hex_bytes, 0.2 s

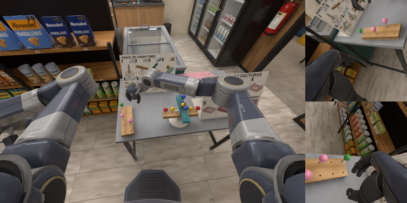R -111 536 425, 2 100 0, -88 2 47, 35, tips 15 22 125, 24 72 125, 7 72 125, -10 41 66, -22 40 59. L -437 497 226, 0 100 -1, -55 -1 -83, 96, tips 15 12 123, 21 -106 124, 4 -106 125, -13 -107 122, -28 -104 102. Base. Head 0 52. Camera 1518, 0 79 61, 100 0 0

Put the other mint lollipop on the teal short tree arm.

86EA2B8A97F680B88FA2B800800800800800800800800800800800800800800800800800800800800800000800800800800800800800800800800800800800800800800800800800800
